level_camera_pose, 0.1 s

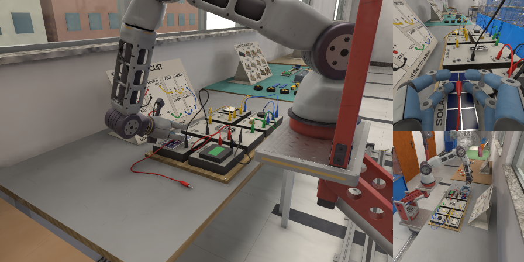R -69 369 925, 54 40 74, 81 0 -59, 22, tips 18 -20 130, 18 18 128, -18 17 146, -18 -17 146. Base. Camera 451, 0 37 93, 100 1 0
R483592481554540574581500441022t500500500i500500500m500500500r500500500 B500500500

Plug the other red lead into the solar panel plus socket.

R483594481553540574581500442022t500499500i500499500
